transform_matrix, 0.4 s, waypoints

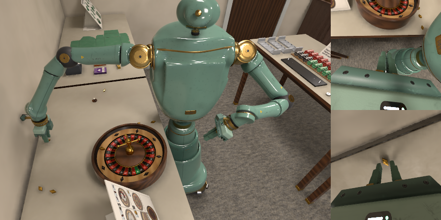R 137 -757 868, 0 -10 -99, -100 -2 0, 24. L 310 44 987, -9 -65 -75, -99 15 0, 4. Base. Camera 913 -245 1754, -72 11 -68, 12 99 3
right matrix: 0.020 -1.000 0.003 0.137 -0.994 -0.021 -0.103 -0.757 0.103 -0.001 -0.995 0.868; gripper: 0.024
left matrix: -0.112 -0.989 -0.093 0.310 -0.744 0.145 -0.653 0.044 0.659 -0.004 -0.752 0.987; gripper: 0.004
base: 0.000 0.000 0.000

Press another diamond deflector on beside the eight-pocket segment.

right matrix: 0.020 -1.000 0.002 0.137 -0.994 -0.020 -0.105 -0.757 0.105 0.000 -0.994 0.856
left matrix: -0.112 -0.989 -0.093 0.310 -0.743 0.145 -0.653 0.045 0.659 -0.004 -0.752 0.987; gripper: 0.007
